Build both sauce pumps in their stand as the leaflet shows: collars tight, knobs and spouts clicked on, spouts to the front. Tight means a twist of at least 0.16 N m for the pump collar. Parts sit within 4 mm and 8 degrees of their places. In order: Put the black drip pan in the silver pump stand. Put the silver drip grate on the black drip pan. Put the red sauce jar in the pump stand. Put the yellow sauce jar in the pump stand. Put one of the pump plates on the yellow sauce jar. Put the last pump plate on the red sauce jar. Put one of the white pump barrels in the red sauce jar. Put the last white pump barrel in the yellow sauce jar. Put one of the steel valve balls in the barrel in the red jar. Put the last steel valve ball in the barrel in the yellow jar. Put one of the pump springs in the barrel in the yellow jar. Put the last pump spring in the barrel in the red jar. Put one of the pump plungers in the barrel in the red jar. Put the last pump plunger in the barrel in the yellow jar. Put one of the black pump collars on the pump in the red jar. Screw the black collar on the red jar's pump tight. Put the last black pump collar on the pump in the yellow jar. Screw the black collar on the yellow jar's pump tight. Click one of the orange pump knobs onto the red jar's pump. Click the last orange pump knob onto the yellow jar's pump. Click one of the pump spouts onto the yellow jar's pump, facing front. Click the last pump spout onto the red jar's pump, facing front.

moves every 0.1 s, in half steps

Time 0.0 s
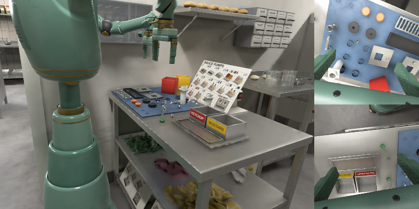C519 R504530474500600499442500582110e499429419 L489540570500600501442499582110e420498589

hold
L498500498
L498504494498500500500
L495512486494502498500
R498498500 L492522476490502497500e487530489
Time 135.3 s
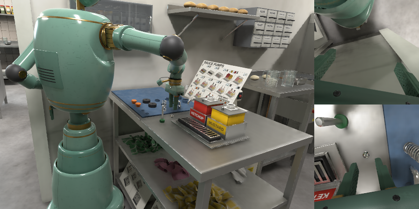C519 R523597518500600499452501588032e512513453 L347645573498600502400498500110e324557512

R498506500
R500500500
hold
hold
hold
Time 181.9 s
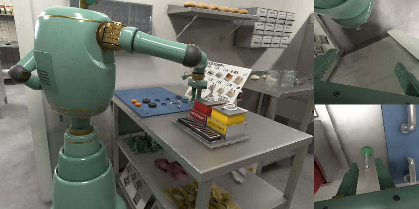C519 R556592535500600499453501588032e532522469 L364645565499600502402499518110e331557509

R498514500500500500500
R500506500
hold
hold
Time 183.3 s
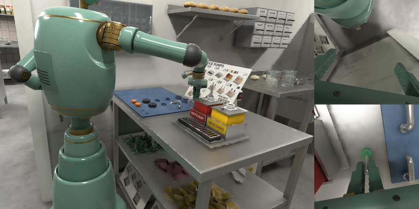C519 R556590535500600499453501588008e532520468 L364645565499600502402499518110e331557509

R508402495
R513396491
R523398480
R534408468
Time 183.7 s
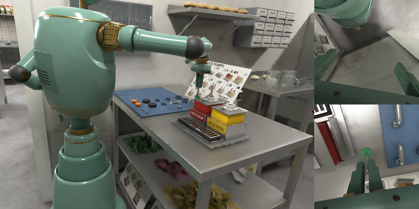C519 R558570534500600500452500588008e533512465 L364645565499600502402499518110e331557509

R550434446
R561462430
R563478418
R558482412
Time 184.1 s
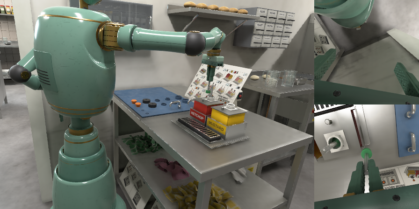C519 R569558522499600500453500588008e532509459 L364645565499600502402499518110e331557509

R550482406
R544480403
R535478399
R529478398
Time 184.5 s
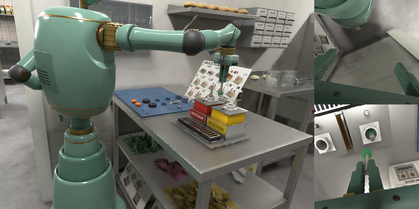C519 R579554502500600500452500588008e529508450 L364645565499600502402499518110e331557509

R519476398
R511478399
R506488407
R503502422
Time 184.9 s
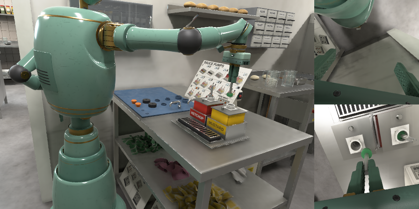C519 R583550478500600500453500588008e524506439 L364645565499600502402499518110e331557509

R501518454
R501526482
R500518498
R500506500
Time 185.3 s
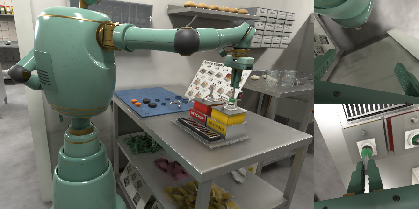C519 R584554472500600499453500588008e522507436 L364645565499600502402499518110e331557509

hold
hold
R500504502
R498510504
